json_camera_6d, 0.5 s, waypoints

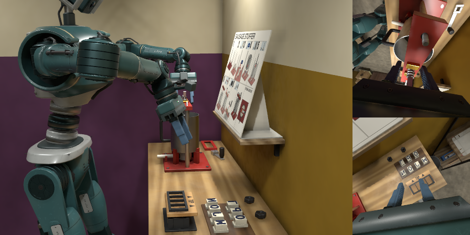R 28 60 1133, 42 91 8, -24 20 -95, 40. L 34 -69 1628, 5 95 -30, 100 -3 7, 50. Base. Camera 1326, -1 -98 -20
{"right": {"position": [0.028, 0.060, 1.133], "rotation": [0.876, -0.374, -0.303, -0.245, 0.197, -0.949], "gripper": 0.040}, "left": {"position": [0.034, -0.069, 1.628], "rotation": [-0.054, 0.306, 0.951, 0.997, -0.034, 0.067], "gripper": 0.050}, "base": [0.000, 0.000, 0.000]}

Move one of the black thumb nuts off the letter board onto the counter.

{"right": {"position": [0.028, 0.060, 1.133], "rotation": [0.876, -0.374, -0.303, -0.245, 0.197, -0.949], "gripper": 0.040}, "left": {"position": [0.033, -0.072, 1.630], "rotation": [-0.055, 0.308, 0.950, 0.997, -0.033, 0.068], "gripper": 0.058}, "base": [0.000, 0.000, 0.000]}
